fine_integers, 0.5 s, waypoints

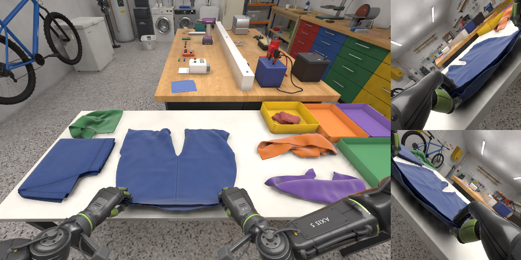R 355 -95 57, 39 14 -91, 86 30 41, 0, tips 16 41 123, 21 55 125, 4 54 124, -13 50 122, -27 52 109. L 356 234 57, 38 -14 -91, -86 31 -41, 0, tips 16 -41 123, 22 -56 125, 4 -54 125, -13 -50 122, -28 -52 109. Base. Head 0 42. Camera 105 1 617, 74 0 -67, 0 -100 0
35525,-9499,5741,16504,23320,5005,0,1623,4080,12336,2060,5546,12510,404,5433,12429,-1261,5046,12159,-2748,5211,10906,35633,23376,5710,-16414,23420,-4970,0,1609,-4148,12284,2165,-5600,12524,377,-5350,12474,-1287,-4962,12188,-2755,-5168,10935,0,0,0,-7,7325

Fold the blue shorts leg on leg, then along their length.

33048,-9483,3390,16507,23333,4989,0,1659,5227,11894,2018,4851,12258,430,5258,12371,-1262,5041,12160,-2746,5207,10907,33135,23362,3354,-16438,23437,-4949,0,1595,-5021,11947,2056,-4874,12259,415,-5083,12357,-1288,-4957,12189,-2747,-5166,10936,-3,-1,-1,-8,7346
